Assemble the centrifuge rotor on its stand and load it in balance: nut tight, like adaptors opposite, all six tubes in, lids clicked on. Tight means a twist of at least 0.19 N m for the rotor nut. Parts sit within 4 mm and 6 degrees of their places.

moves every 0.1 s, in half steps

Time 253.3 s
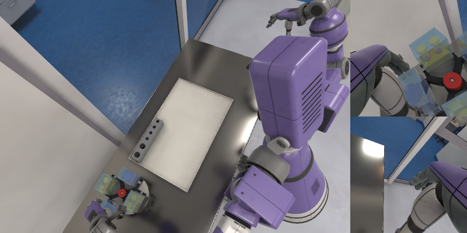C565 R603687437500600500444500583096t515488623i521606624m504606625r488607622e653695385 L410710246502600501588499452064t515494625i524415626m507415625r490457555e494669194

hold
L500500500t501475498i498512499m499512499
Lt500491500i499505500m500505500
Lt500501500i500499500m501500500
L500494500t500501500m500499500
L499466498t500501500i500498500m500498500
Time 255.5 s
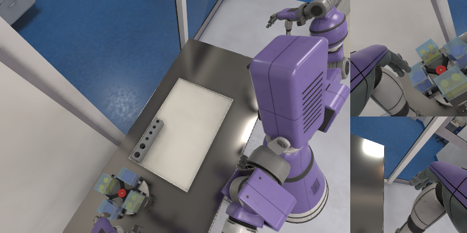C565 R603687437500600500444500583096t515488623i521606624m504606625r488607622e653695385 L433683234502600501587498452081t515502625i524406626m506405625r490460566e507671187

hold
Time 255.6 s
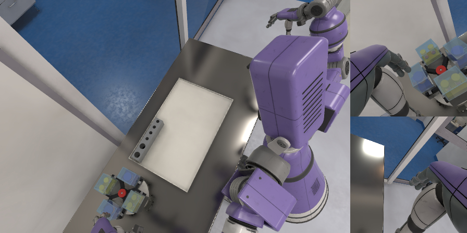C565 R603687437500600500444500583096t515488623i521606624m504606625r488607622e653695385 L433683234502600501587498452081t515502625i524406626m506405625r490460566e507671187

done
